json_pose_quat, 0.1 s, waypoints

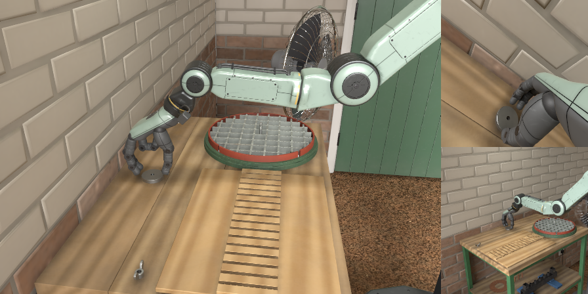R 807 -171 19, 0 0 -100, 95 -31 0, 52, tips 19 20 149, 31 92 150, 8 92 150, -13 49 80. Base. Camera 776 733 514, -14 -88 -44, -99 16 -1
{"arm": {"position": [0.807, -0.171, 0.019], "rotation": [0.001, -0.809, -0.587, 0.001], "gripper": 0.052, "thumb": [0.019, 0.020, 0.149], "index": [0.031, 0.092, 0.150], "middle": [0.008, 0.092, 0.150], "ring": [-0.013, 0.049, 0.080]}, "base": [0.000, 0.000, 0.000]}

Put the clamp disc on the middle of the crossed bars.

{"arm": {"position": [0.807, -0.172, 0.020], "rotation": [-0.001, -0.810, -0.586, 0.001], "gripper": 0.064, "thumb": [0.019, 0.014, 0.149], "index": [0.031, 0.098, 0.150], "middle": [0.008, 0.098, 0.150], "ring": [-0.013, 0.048, 0.079]}, "base": [0.000, 0.000, 0.001]}
